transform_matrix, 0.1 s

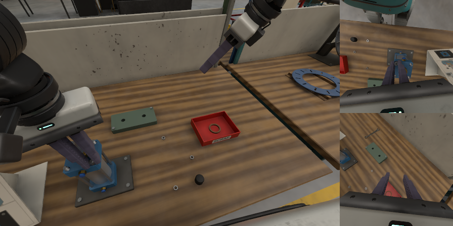R 539 -226 259, 35 35 -87, 70 -71 0, 50. L 313 131 191, 0 0 -100, -32 95 0, 12. Base. Camera 147 -16 493, 66 -14 -74, -20 -98 0
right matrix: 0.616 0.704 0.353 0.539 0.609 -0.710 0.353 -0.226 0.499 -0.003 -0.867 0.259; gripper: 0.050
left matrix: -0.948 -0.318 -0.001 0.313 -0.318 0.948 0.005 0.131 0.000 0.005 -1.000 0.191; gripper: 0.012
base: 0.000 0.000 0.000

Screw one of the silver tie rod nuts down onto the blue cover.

right matrix: 0.616 0.704 0.352 0.539 0.610 -0.710 0.353 -0.226 0.499 -0.003 -0.867 0.259
left matrix: -0.951 -0.310 -0.001 0.313 -0.310 0.951 0.005 0.131 0.000 0.005 -1.000 0.191; gripper: 0.027
